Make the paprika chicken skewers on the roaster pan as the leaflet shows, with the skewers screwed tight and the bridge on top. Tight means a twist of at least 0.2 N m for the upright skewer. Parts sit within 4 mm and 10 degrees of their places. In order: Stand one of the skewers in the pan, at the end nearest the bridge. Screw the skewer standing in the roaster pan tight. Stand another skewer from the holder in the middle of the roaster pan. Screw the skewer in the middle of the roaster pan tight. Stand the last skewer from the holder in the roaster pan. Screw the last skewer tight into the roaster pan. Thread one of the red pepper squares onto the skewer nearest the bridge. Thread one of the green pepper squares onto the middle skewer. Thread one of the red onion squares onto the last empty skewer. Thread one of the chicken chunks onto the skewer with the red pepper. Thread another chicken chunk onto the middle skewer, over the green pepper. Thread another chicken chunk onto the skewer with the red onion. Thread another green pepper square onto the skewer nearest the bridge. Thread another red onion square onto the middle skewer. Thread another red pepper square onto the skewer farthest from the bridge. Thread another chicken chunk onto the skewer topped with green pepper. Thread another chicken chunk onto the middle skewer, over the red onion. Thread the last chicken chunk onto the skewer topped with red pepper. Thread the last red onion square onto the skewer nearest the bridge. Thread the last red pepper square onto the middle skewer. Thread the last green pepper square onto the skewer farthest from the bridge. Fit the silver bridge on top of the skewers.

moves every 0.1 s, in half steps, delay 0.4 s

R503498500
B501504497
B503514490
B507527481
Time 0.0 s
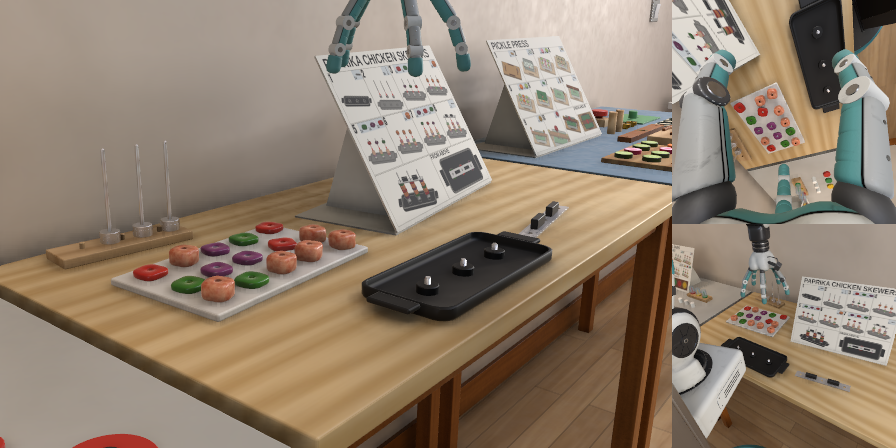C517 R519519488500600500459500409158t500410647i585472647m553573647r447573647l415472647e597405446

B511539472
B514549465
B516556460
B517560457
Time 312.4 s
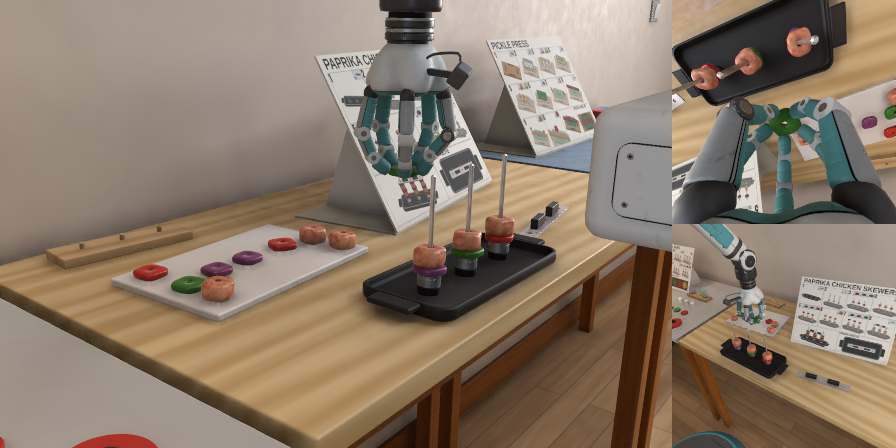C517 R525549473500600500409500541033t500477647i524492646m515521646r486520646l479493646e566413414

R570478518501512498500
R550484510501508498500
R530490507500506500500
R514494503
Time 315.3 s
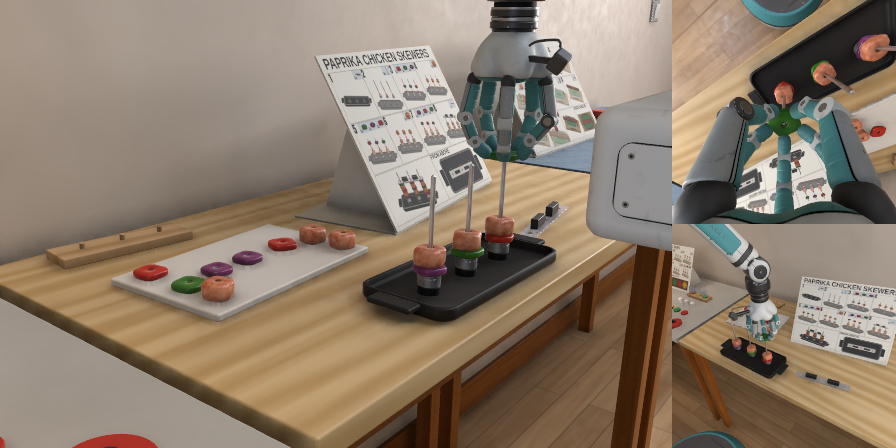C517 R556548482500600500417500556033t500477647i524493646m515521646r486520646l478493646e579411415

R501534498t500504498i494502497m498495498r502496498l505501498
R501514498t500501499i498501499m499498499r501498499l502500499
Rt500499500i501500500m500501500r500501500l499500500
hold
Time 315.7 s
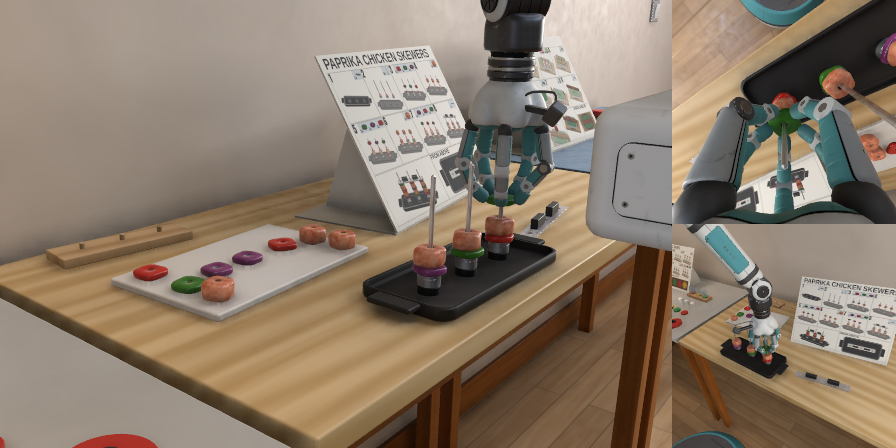C517 R557563482500600500417501556033t500477647i524493646m515521646r486520646l478493646e575417425

Rt500499500i501500500m501501500r499501500l499500500
Rl499500500
Rt500497500i503499500m502502500r498502500l497499500
Rt500494500i505498500m503504500r497504500l494498500
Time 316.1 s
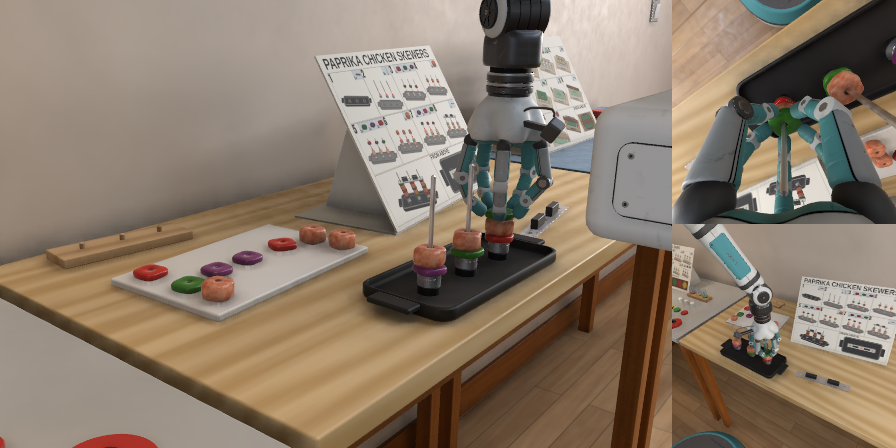C517 R557566482500600500417500556035t500475647i525492646m516522647r486521646l477493647e574419428

Rr497504500l494498500
Rm501501500
hold
hold
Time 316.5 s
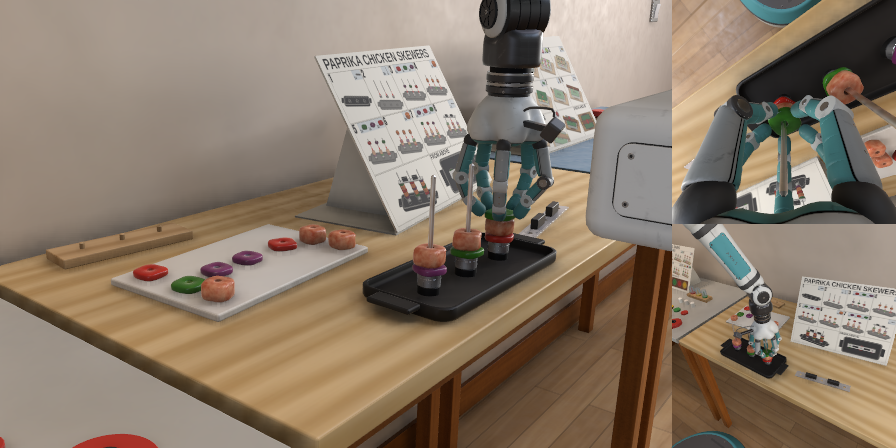C517 R556566482500600500417500556039t500473647i526492646m517523647r485522646l476492647e574419428

Rr499500500
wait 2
R503484499
R503464499
R503436499
R501414498t500501500i499500500r501500500l501500500
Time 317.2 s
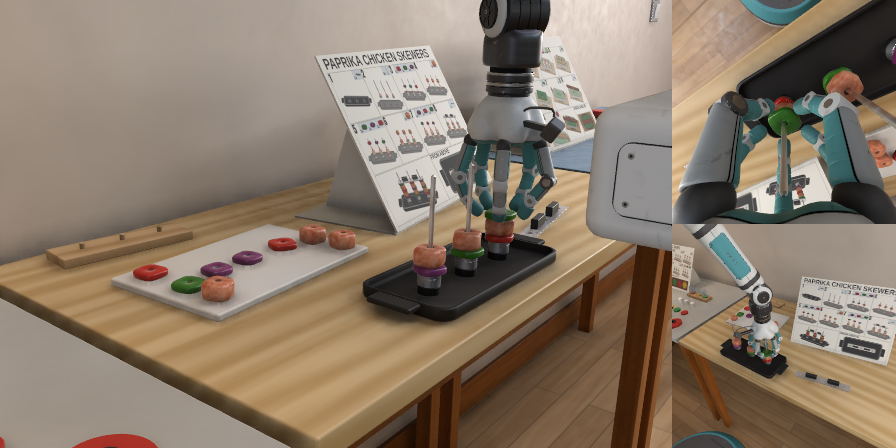C517 R556566482500600500417500556046t500469647i530490646m518525647r482525646l470491647e574419428

R494402498
R482408496500498500500
R451452494500492500500
R417500493498488499500
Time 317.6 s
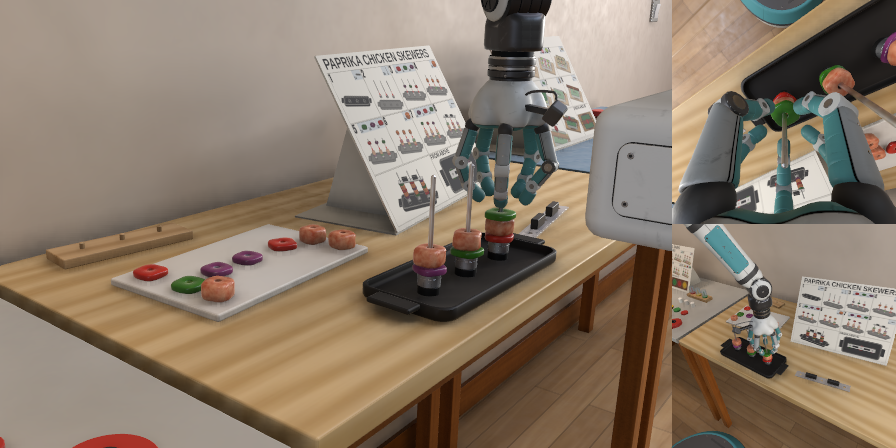C517 R557559482500600500417500556047t500469647i530490646m518525647r482525646l470491647e576416423

R401528491498488499500
R401534491499488502500
R404534490499488502500
R405532490499488502500
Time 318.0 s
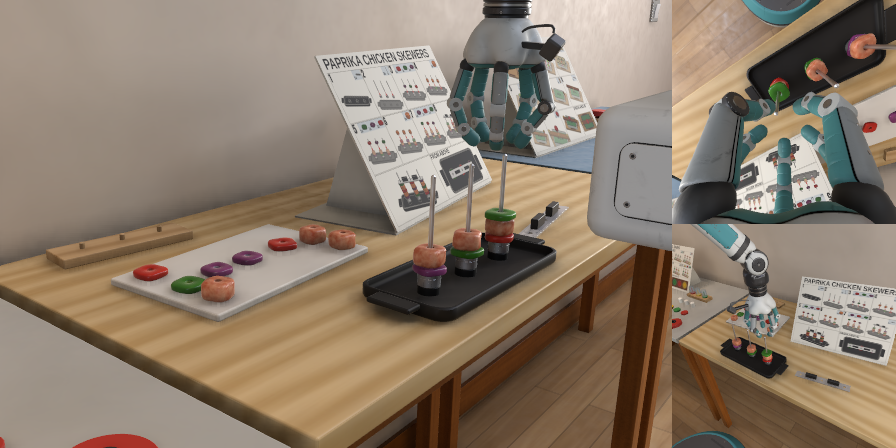C517 R552542482500600501416500554046t500470647i529490646m518525647r482525646l471491647e578410412

R404532490501486503500
R404534490501486503500
R403534491501488503500
R405532492499488502500
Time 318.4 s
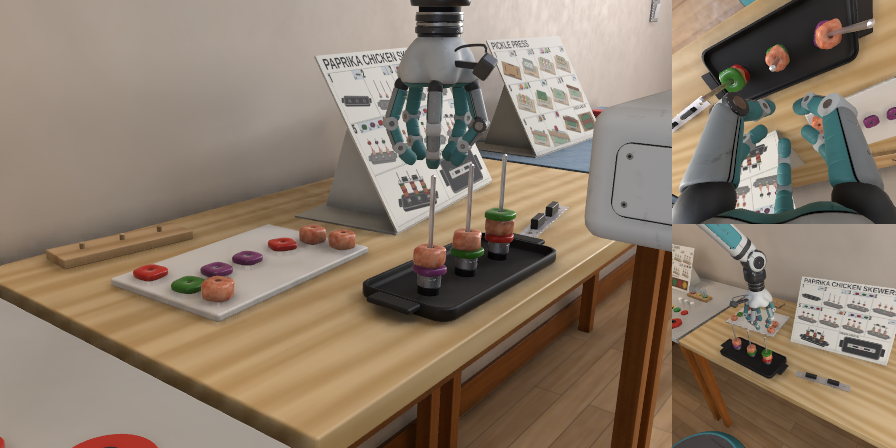C517 R530549480501600500411501546046t500470647i529490646m518525647r482525646l471491647e567415417

R405532490500488500500
R404532490502488501500
R404532490501486503500
R407532491499486502500
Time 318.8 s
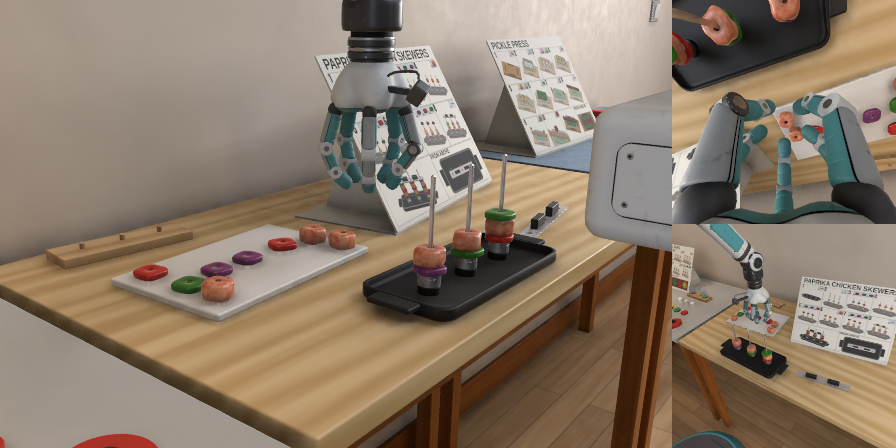C517 R509557478500600500407500537046t500470647i529490646m518525647r482525646l471491647e555423421

R419528493499490502500
R434522494501492503500
R455514494501494503500
R474508497499496502500
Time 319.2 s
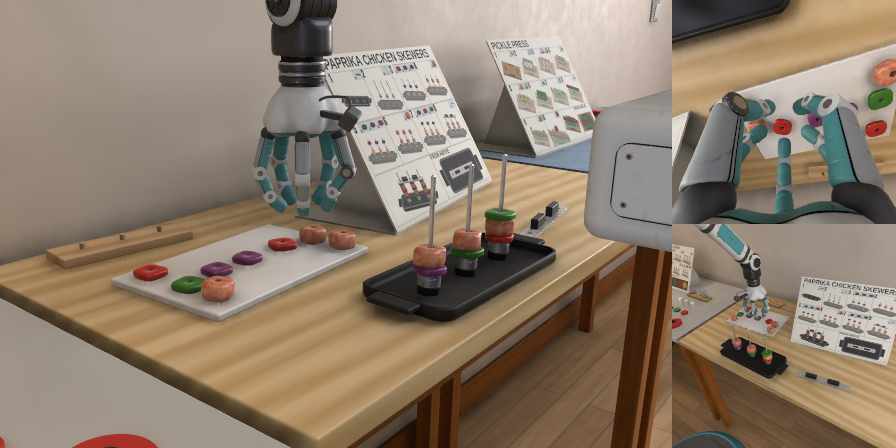C517 R488564476501600500404501528046t500470647i529490646m518525647r482525646l471491647e542433423

R489502500
hold
hold
R503498499
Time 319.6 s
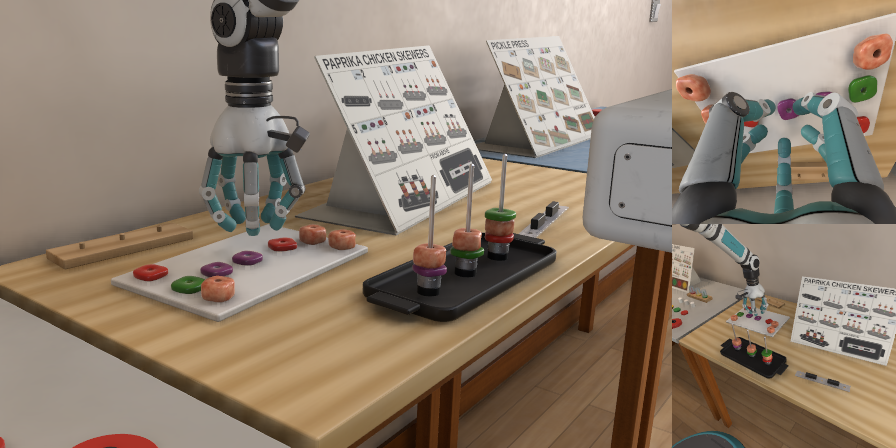C517 R473569475501600500402500521046t500470647i529490646m518525647r482525646l471491647e534442424

hold
hold
hold
hold
hold
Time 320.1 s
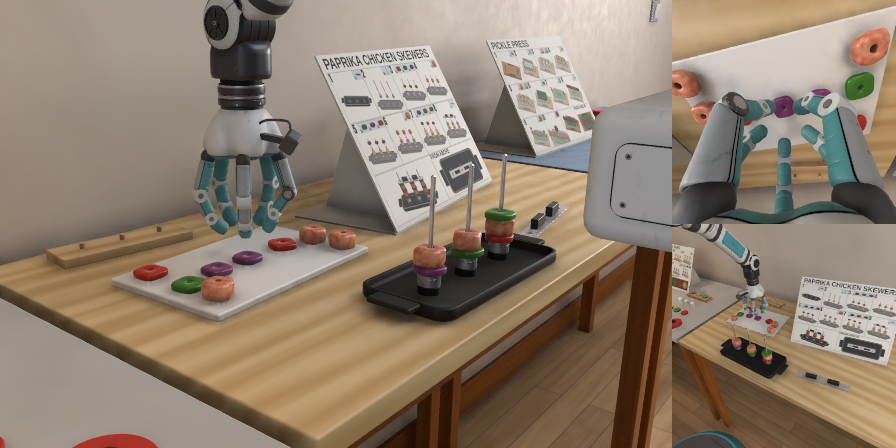C517 R471570474500600500402500521046t500470647i529490646m518525647r482525646l471491647e533443424

R504496501
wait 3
R504508501
R504522501
R504536501
R504544500
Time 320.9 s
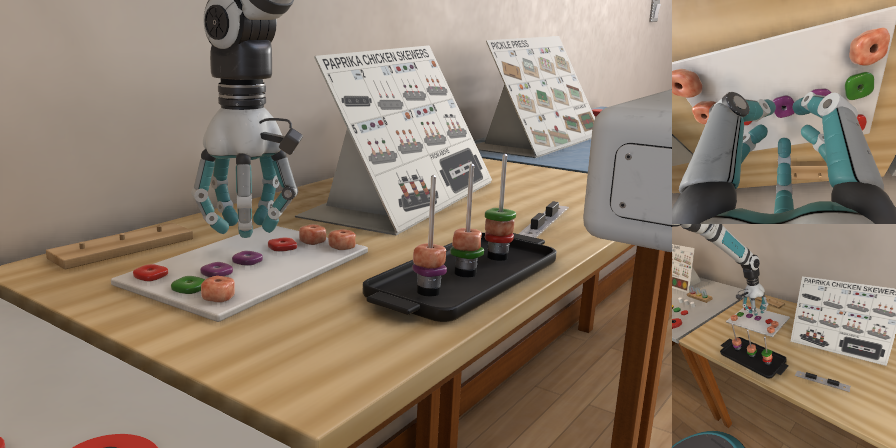C517 R471570475500600500402500521046t500470647i529490646m518525647r482525646l471491647e533443424

R504536500
R503524499
R502510501
hold
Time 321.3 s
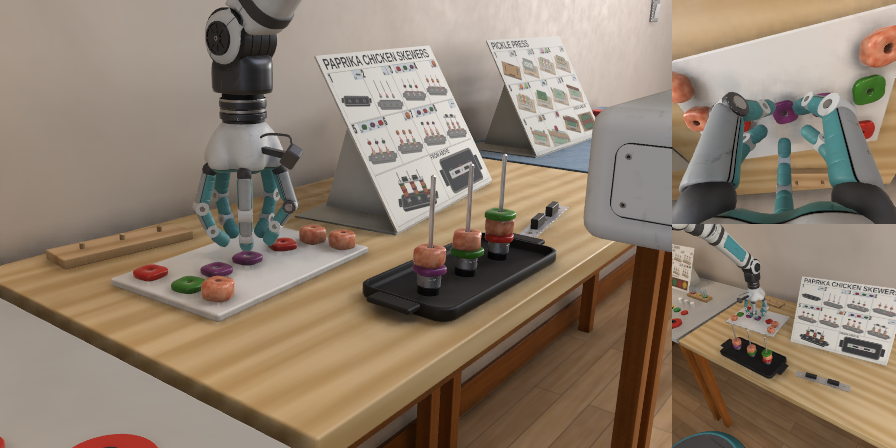C517 R471577475500600500402500521046t500470647i529490646m518525647r482525646l471491647e531447426

hold
Rt500502500i499500500m499499500r500499500l501501500
Rt500505500i496501500m497496500r502496500l505502500
Rt500505500
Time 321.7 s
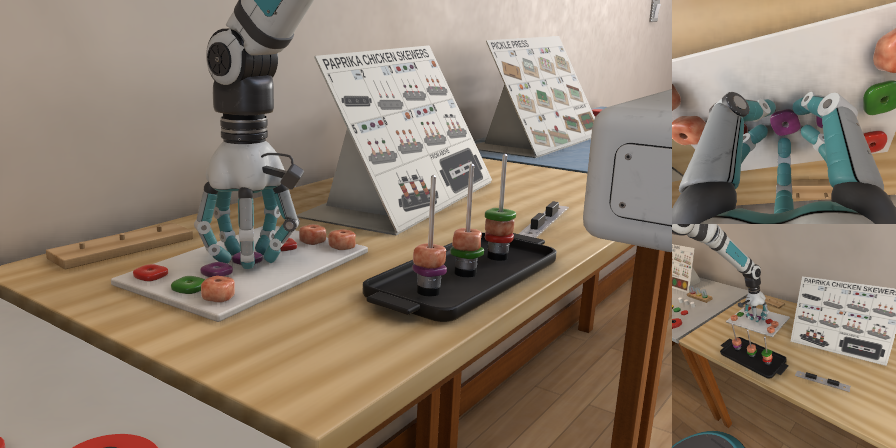C517 R471580475500600500402500521045t500470647i529490646m518525647r482525646l471491647e530450426

Rt500505500i496502500m497496500r503496500l505501500
Rt500505500i496502500m497496500r503496500l505501500
Rt500505500i496502500m497496500r503496500l505501500
Rt500500499i496501500m500499500r503496500l501500500
Rt500499499i500499500m500500499r503496500
Rt500505498i495501498m496495497r502497498l506502497
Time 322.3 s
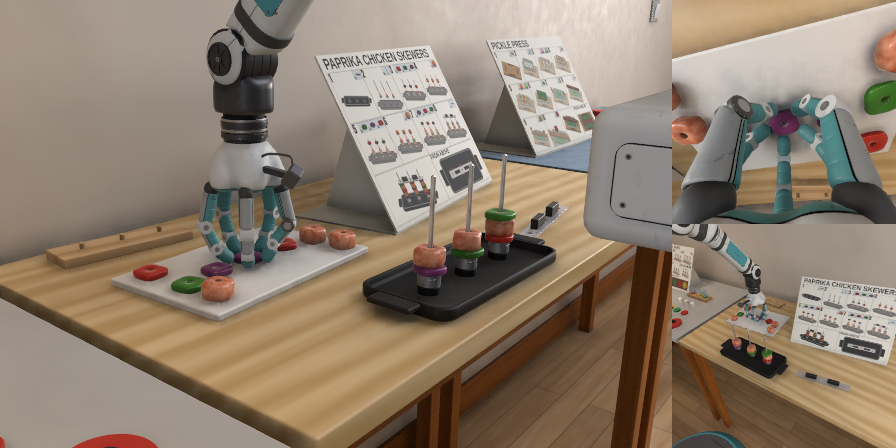C517 R471580475500600500402500521037t500475647i526491646m516522647r484522646l476492647e530450426

R503500499t500509497i492502496m494491496r504494496l510503496
Ri491503496r504494496
R503498499t500507498m495493497
R503492499
R502484501t500506497r505494496
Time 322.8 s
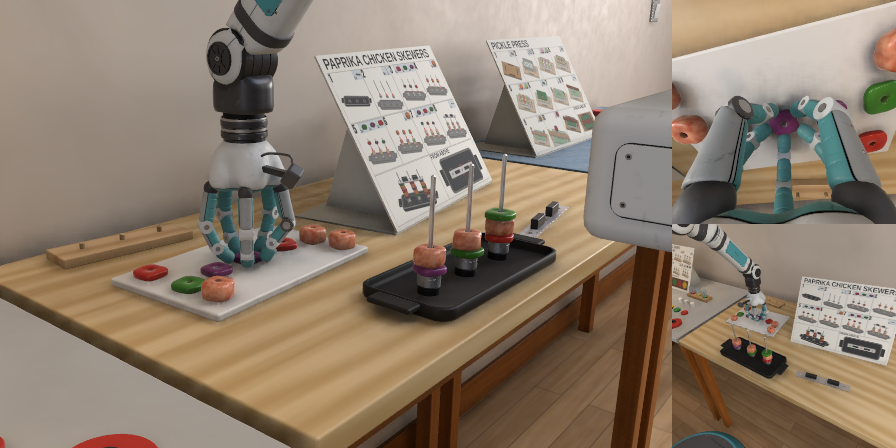C517 R471580475500600500402500521032t500476647i524492647m515520647r487518647l478492647e530449426

R502468501m494493496
R503456499
R503454499
R502464501
R502480501
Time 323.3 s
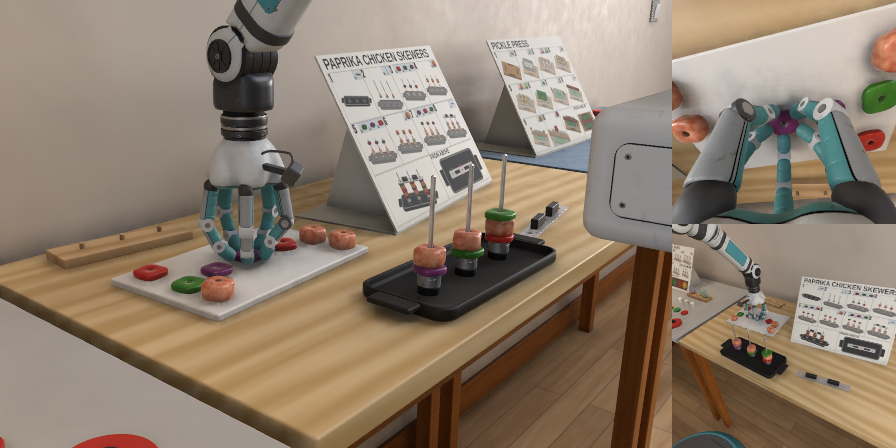C517 R471579475500600500402500521030t500478647i523493646m514520647r487518646l478493647e531449426

R502492501t500507497i493501497r504495497l509503496
hold
hold
R515492499500502500500
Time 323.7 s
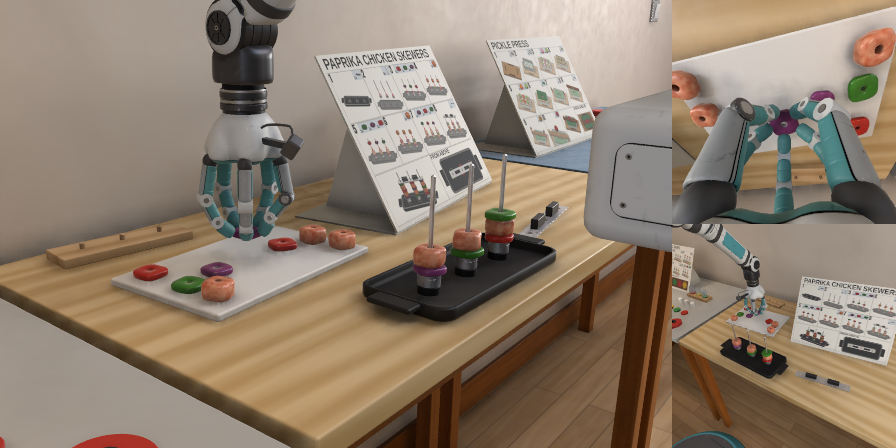C517 R471571475500600500402500521030t500478647i523493646m514520647r487518646l478493647e533444424

R531484497500506500500
R558474494500512500500
R578464491500516500500
R592458489500520500500
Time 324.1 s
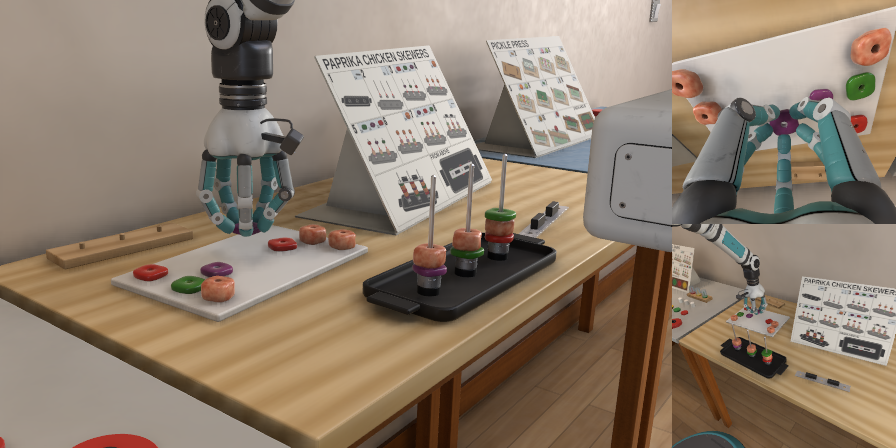C517 R471570475500600500402500521030t500478647i523493646m514520647r487518646l478493647e533443424

R594458488500520500500
R596458489500520500500
R596458489499522497500
R594456488499520497500m493493496r503495498
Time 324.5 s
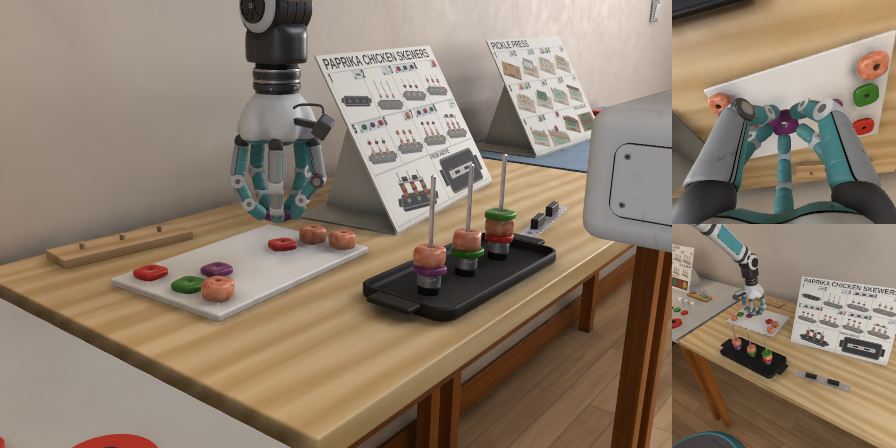C517 R487563473500600500405500532030t500478647i523493646m514520647r487518646l478493647e543431421

R594456488500520500500
R594458488500520500500
R594458488499520497500
R594458488499520497500
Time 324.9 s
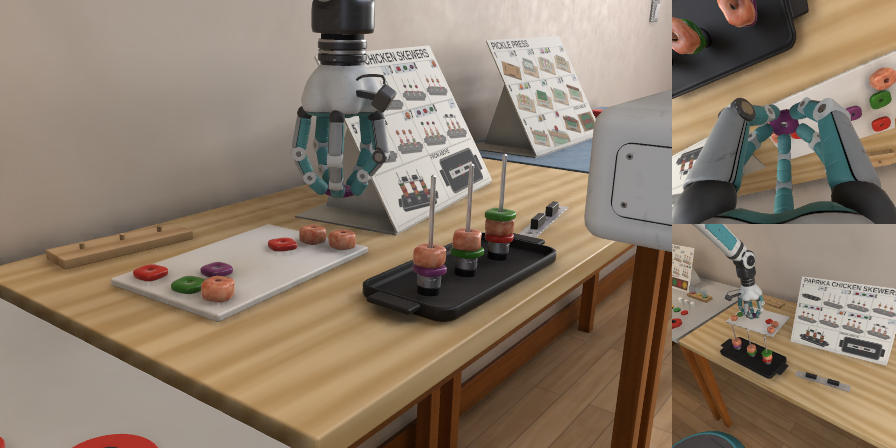C517 R505555471500600500411500545030t500478647i523493646m514520647r487518646l478493647e552422418

R592458489500520500500
R581464490500518500500
R567470491499514497500
R547480494499510497500
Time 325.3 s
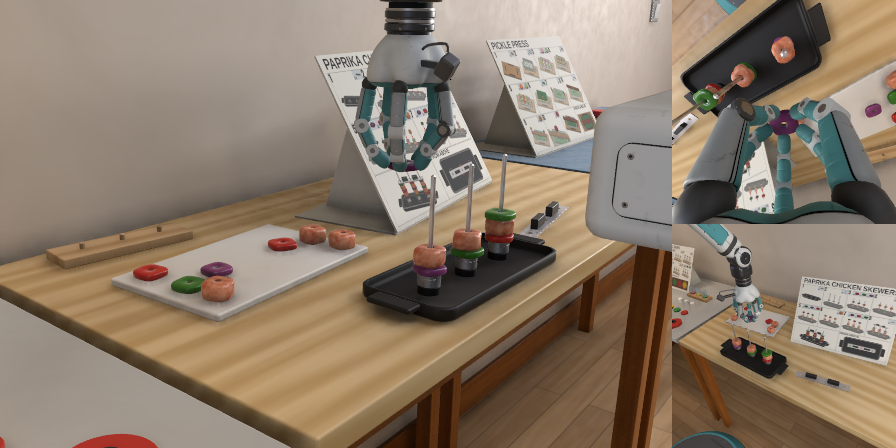C517 R524546468500600500418500558030t500478646i523493646m514520647r487519646l478493647e565412411

R529486498501506498500i494501498l509504495
hold
R504496500
hold
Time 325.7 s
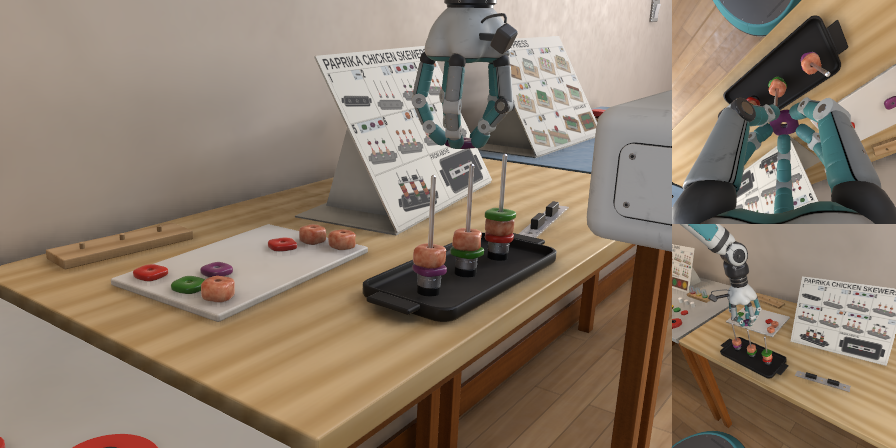C517 R540539466500600500426500567030t500478646i523493646m514520647r487519646l478493647e576406402

hold
hold
hold
hold
hold
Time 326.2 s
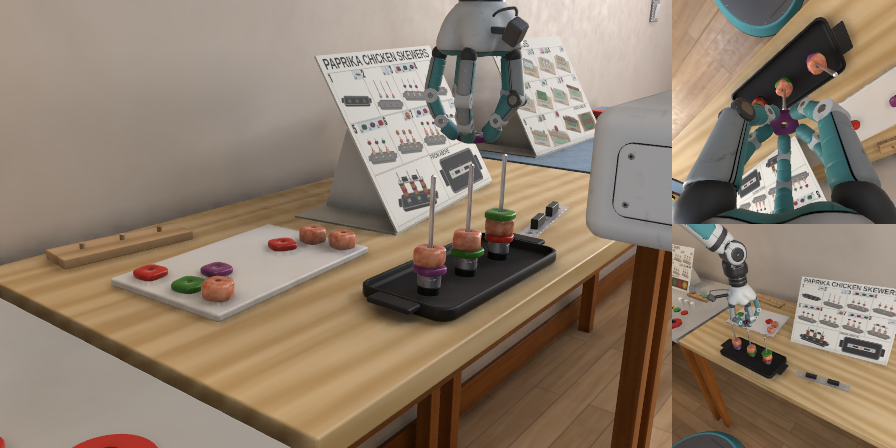C517 R543538466500600500427500568030t500478646i523493646m514520647r487519646l478493647e578405400

R503514499
R501526498
R501530498
R503526499
R503524499
R503524499499502502500
R503542499
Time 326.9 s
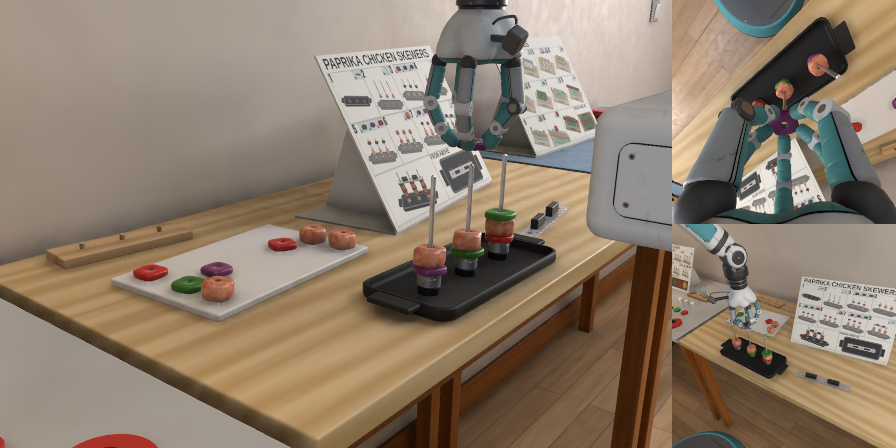C517 R543541466500600500427500568030t500478646i523493646m514520647r487519646l478494647e577406402

R502562501
R500576500
R500574500
R503556499
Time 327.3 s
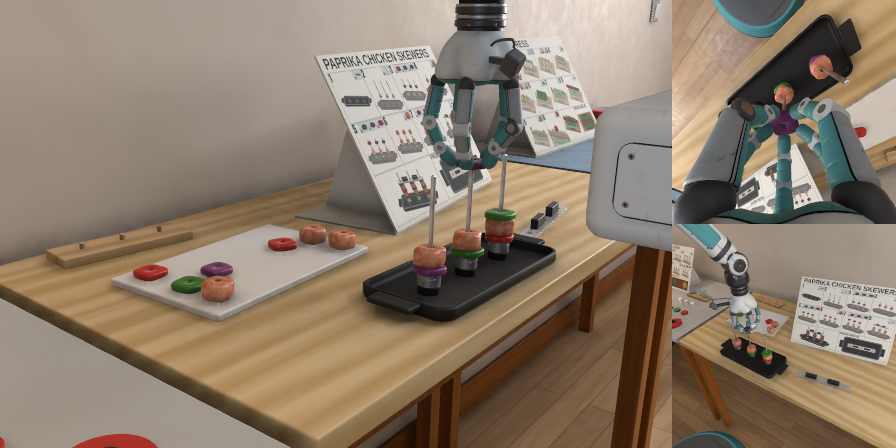C517 R543548466500600500427500569030t500478646i523493646m514520647r487519646l478494647e574409408

R503534499t500505498i496500499m495494497r503496498l507503497
R503514497t500502499i499500499m498498499r501499499l502501499
Rt500499500i501500500m500501500r499500500l499500500
Rr499501500
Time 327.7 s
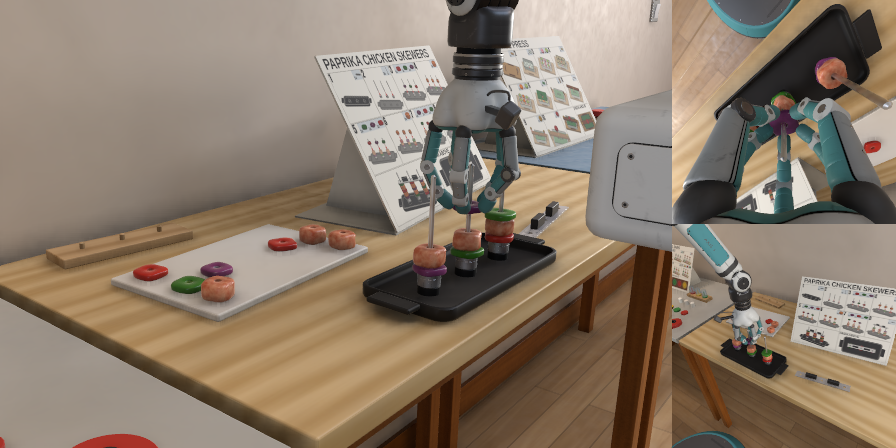C517 R543562466500600500428500569030t500478646i523493646m514520647r487519646l478494647e569414417

Rt500499500m500501500l499500500
Rt500499500i501499500m501501500r499501500
Rt500497500i503499500m502502500r498502500l497499500
Rt500494500i506498500m503504500r497505500l495498500
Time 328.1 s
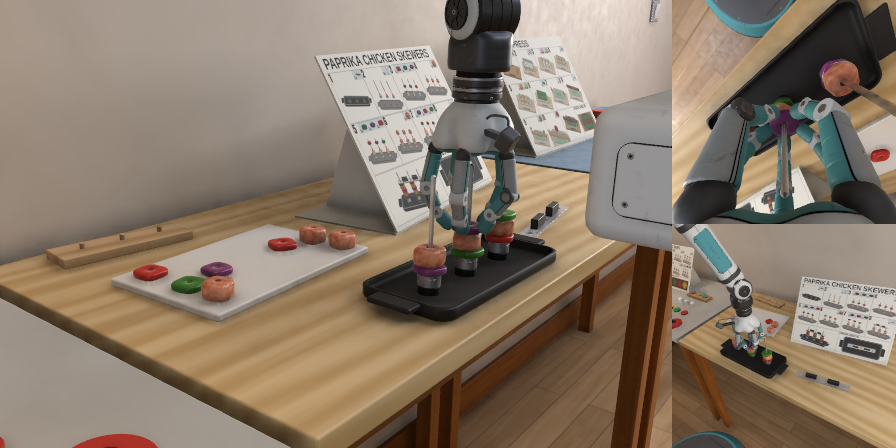C517 R543566466500600500428500569032t500477647i524493646m514521647r486519647l477493647e568416420

Rt500494500i504498500m503503500r497504500
hold
hold
hold
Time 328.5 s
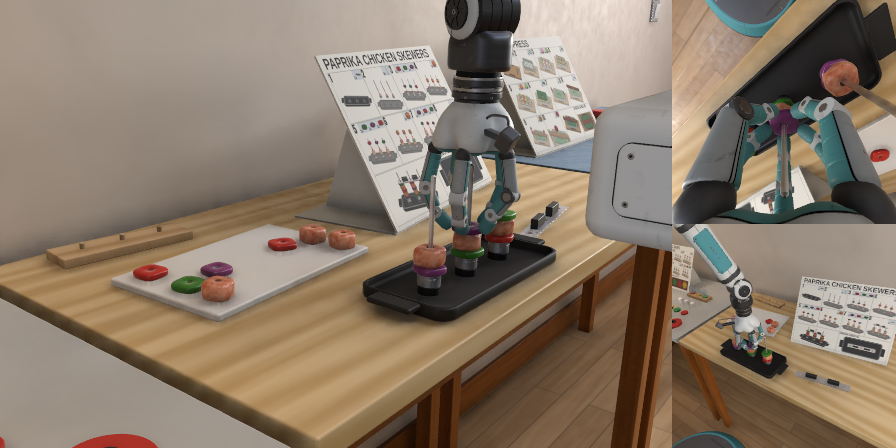C517 R543566466500600500428500569035t500476647i525493647m515522647r485520647l476493647e568416420

Rm500500499
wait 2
R502484501
R502464501
R503434499
R501412498t500499500i501499500r499501500l499499499
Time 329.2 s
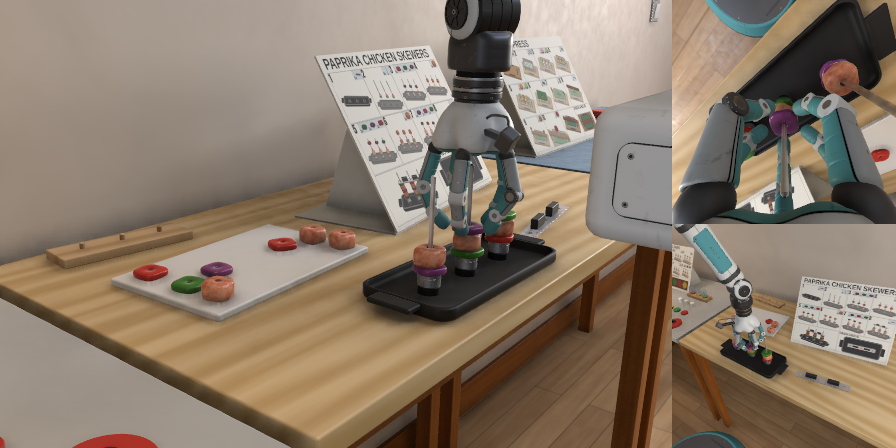C517 R543566466500600500428500569045t500470647i529491647m518525647r482524647l471491647e568416420

R493400497
R477410498
R446454497
R414500496
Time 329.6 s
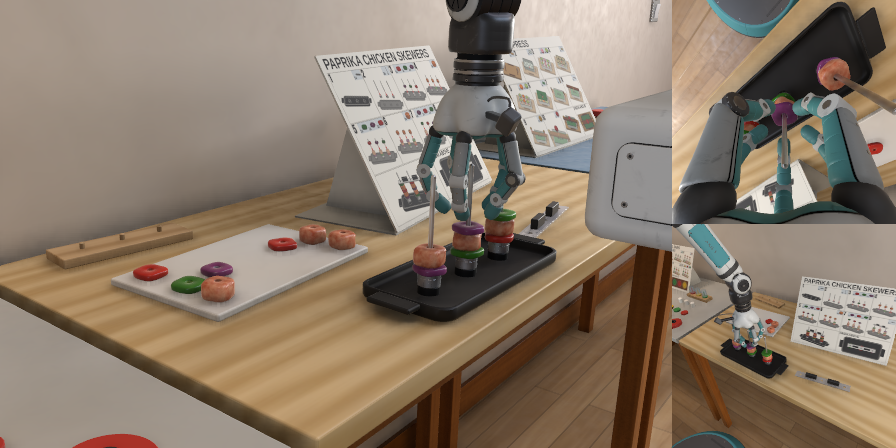C517 R543559466500600500428500569045t500470647i529491647m518525646r482524647l471491647e571412415

R398526494
R395530495
R398530494
R400530493
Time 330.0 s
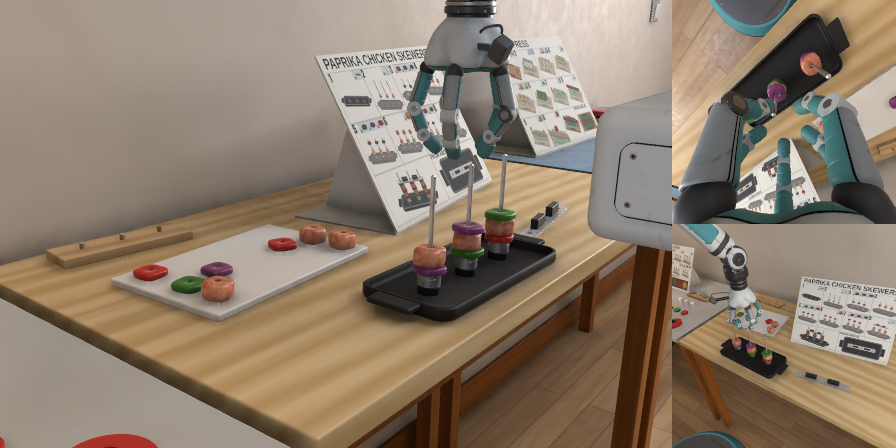C517 R537542465500600501428499569046t500469647i530490647m518525646r481525647l470490646e574407404

R400530493
R400530495
R400530495
R400528495
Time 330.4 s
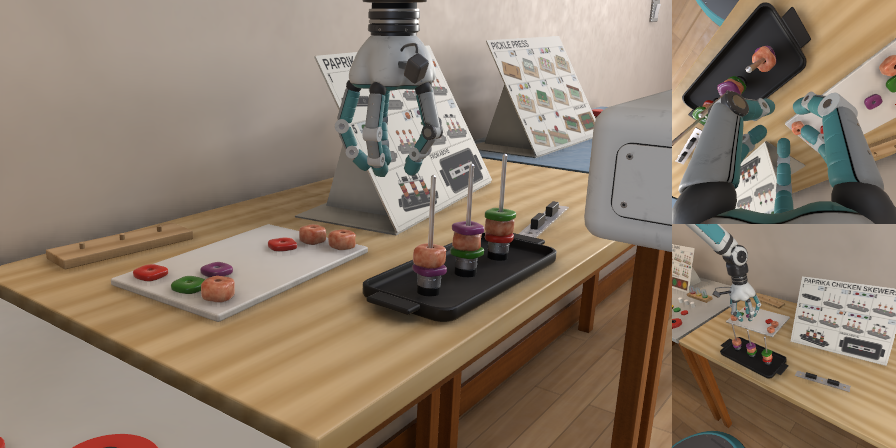C517 R515548465501600500428500569046t500469647i530490647m518525646r481525647l470490646e562413410

R402528493
R402528493
R401530495
R400530495
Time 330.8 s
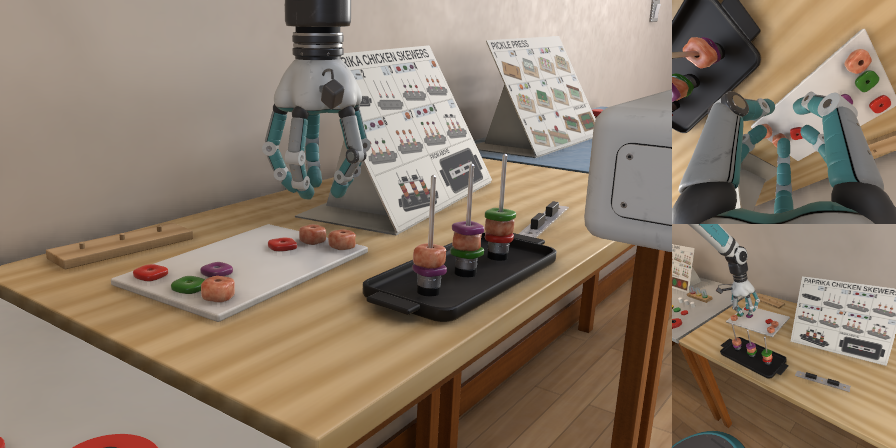C517 R490556463501600500428501569046t500469647i530490647m518525646r481525647l470490646e545425415

R400528495
R404526494
R416524496
R431520496
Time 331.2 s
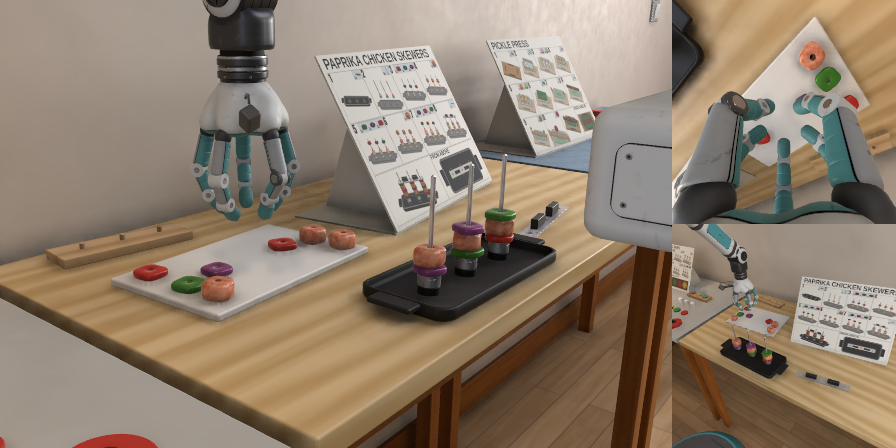C517 R471561462501600500428500569046t500469647i530490647m518525646r481525647l470490646e535434416

R452512497
R471506498
R489502500
hold
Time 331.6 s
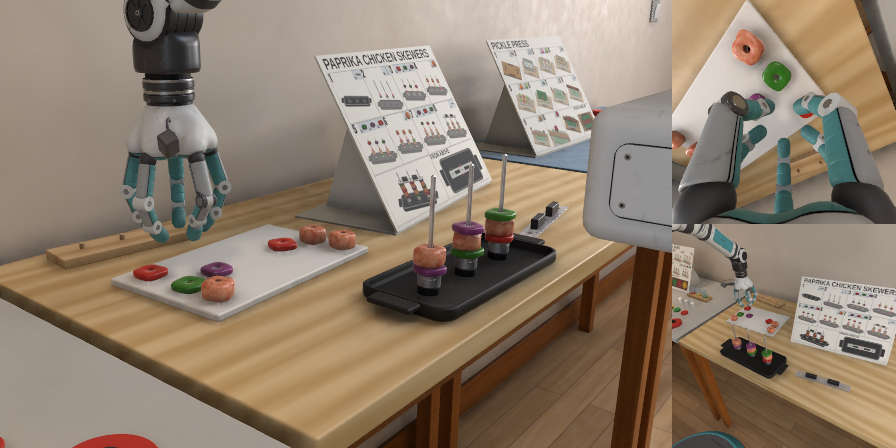C517 R449568461501600500428501569046t500469647i530490647m518525646r481525647l470490646e523450417

hold
hold
hold
R504508501
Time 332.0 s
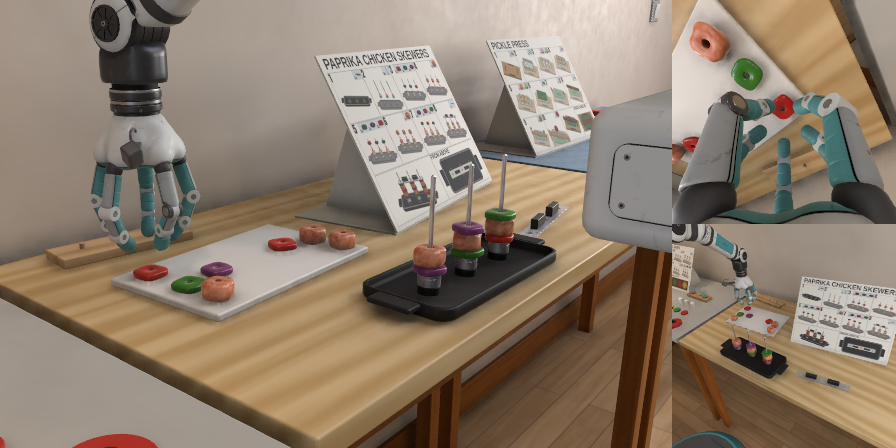C517 R442570460500600500428500569046t500469647i530490647m518525646r481525647l470490646e519457417

R504520501
R506536500
R504542500
R504536501
R502522501
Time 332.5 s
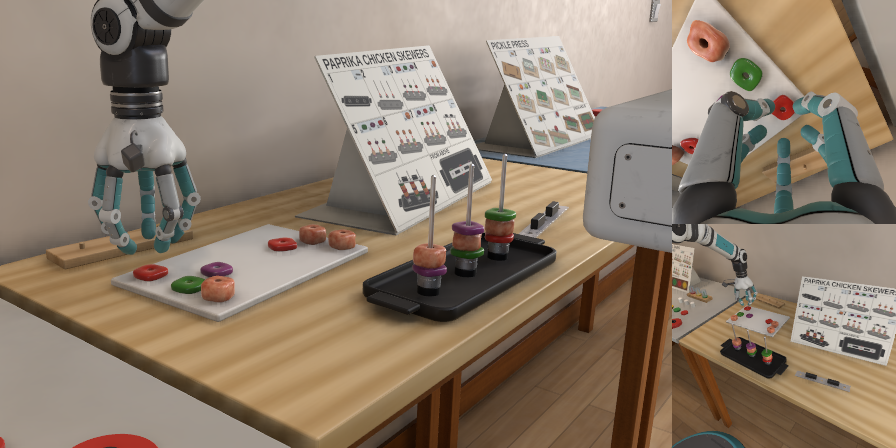C517 R442571460500600500428500569046t500469647i530490647m518525646r481525647l470490646e519457417

hold
R504502500
Rt500502500i498501500m500499500r501499500l501500500
Rt500505500i495502500m498496500r503496500l504501500
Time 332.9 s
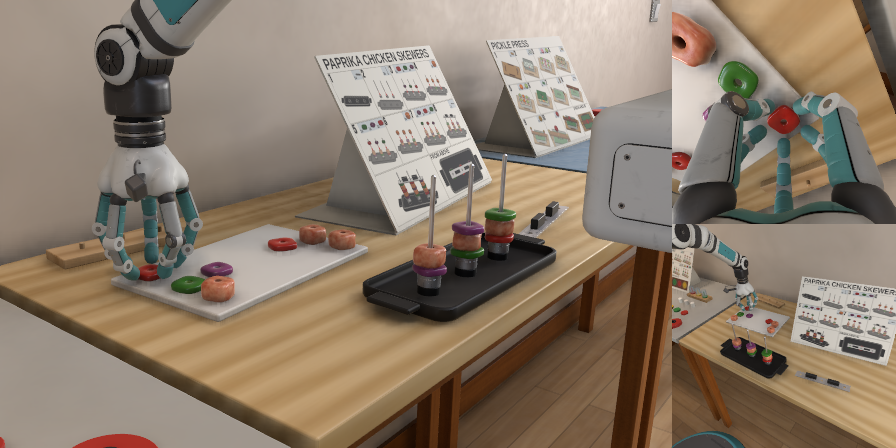C517 R442579461500600500428500569046t500469647i530490647m518525646r481525647l470490646e518462418

Rt500505500
Rt500505500i495502500m497497500r503496500l504501500
Rt500505500i495502500m497497500r503496500l504502500
Rt500505500i495502500m497497500r502498500l504502500
Rt500500499i500500499m497496500r500500499l504502500
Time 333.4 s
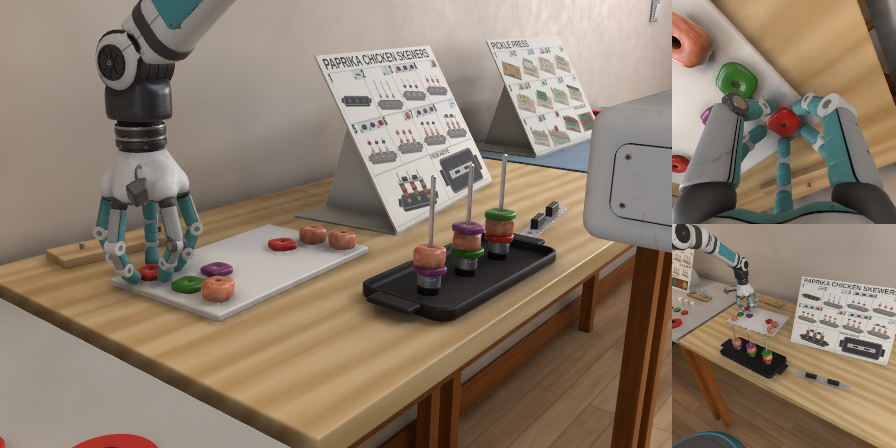C517 R442580460500600500428500569044t500470647i528491647m518524646r482524647l471490646e518463418

R503500499t500499499m501500500l504501500
Rt500504498i495501498m498497498r504495498l503500499
Rt500509497i489503496m496494496r507491496l506502496
Rm495493496l507502496
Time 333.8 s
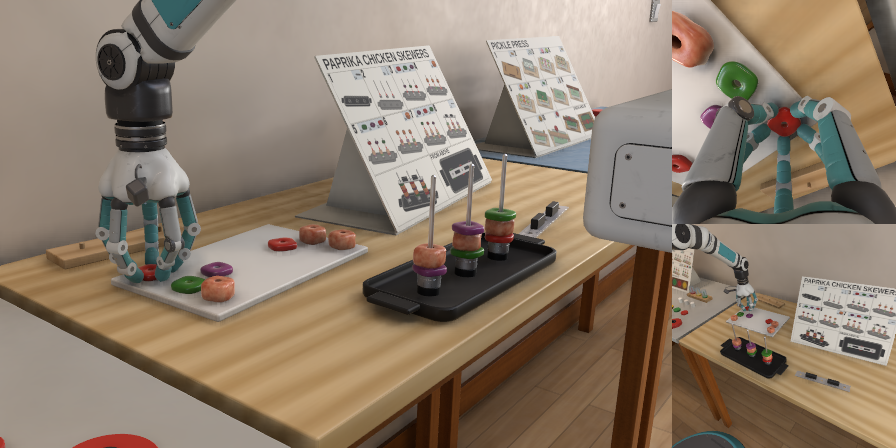C517 R442580461500600500428500569035t500476647i524492647m515521647r484522647l476492646e518463418

R502498501t500507498
R502492501
R502482501
R503466499
